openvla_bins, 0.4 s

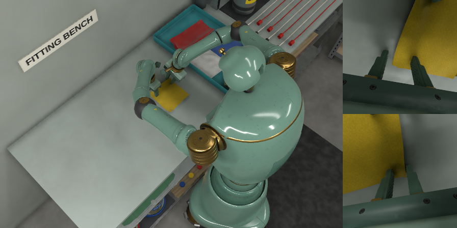R -7 -180 1884, -28 41 87, -69 -71 11, 26. L -95 -116 1853, 11 46 88, 71 58 -39, 45. Base. Camera 2330, 1 -49 -87

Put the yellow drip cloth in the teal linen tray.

129 128 126 141 116 134 59 128 128 128 128 128 128 105 128 128 128
